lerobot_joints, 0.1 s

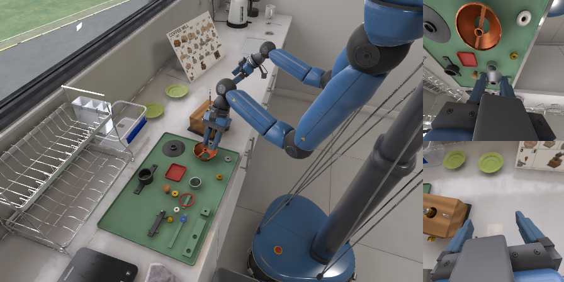R joints 6 8 95 19 -67 -29, 621 -206 1002, 61 23 -75, 36 -93 0, 94. L joints -10 7 100 -30 -111 -88, 469 251 997, -1 48 -88, -100 -2 0, 33. Torso joints 822. Base. Camera 91 845 1737, 37 -59 -71, -84 -54 1
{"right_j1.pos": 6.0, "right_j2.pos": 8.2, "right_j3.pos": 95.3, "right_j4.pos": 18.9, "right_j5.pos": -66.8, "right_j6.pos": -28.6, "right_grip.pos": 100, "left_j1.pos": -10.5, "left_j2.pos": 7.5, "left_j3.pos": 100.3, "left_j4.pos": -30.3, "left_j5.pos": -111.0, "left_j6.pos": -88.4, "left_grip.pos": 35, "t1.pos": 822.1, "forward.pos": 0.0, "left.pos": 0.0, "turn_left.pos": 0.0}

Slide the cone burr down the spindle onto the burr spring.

{"right_j1.pos": 6.1, "right_j2.pos": 8.3, "right_j3.pos": 95.3, "right_j4.pos": 19.0, "right_j5.pos": -66.8, "right_j6.pos": -28.7, "right_grip.pos": 100, "left_j1.pos": -14.1, "left_j2.pos": 11.1, "left_j3.pos": 100.1, "left_j4.pos": -31.0, "left_j5.pos": -112.3, "left_j6.pos": -93.2, "left_grip.pos": 0, "t1.pos": 822.1, "forward.pos": 0.0, "left.pos": 0.0, "turn_left.pos": 0.0}
